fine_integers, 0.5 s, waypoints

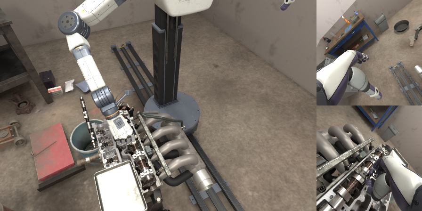R 434 -479 739, -1 0 -100, 97 24 -1, 4, tips 17 33 106, 19 61 108, 7 43 69, -9 40 59, -22 40 54. L 625 -13 1258, 0 0 -100, -100 0 0, 96, tips 15 12 123, 21 -106 124, 4 -106 125, -13 -107 122, -28 -104 102. Base. Camera 920 -563 1474, -61 29 -74, 44 90 -1
43385,-47893,73858,-19276,-24714,137,402,1700,3306,10598,1858,6088,10838,664,4329,6935,-926,4035,5911,-2192,4025,5433,62526,-1267,125817,-22219,22208,8,9600,1502,1198,12309,2111,-10564,12424,399,-10618,12530,-1256,-10691,12154,-2816,-10436,10223,0,0,0

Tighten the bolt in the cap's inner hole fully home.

43508,-47839,73992,-12816,-28660,30,452,1699,3305,10665,1851,6105,10836,664,4329,7343,-1015,4155,6421,-2184,4018,5752,62494,-1288,125832,-22220,22213,5,9600,1502,1196,12309,2111,-10564,12424,399,-10618,12530,-1256,-10691,12154,-2816,-10435,10223,2,-6,3
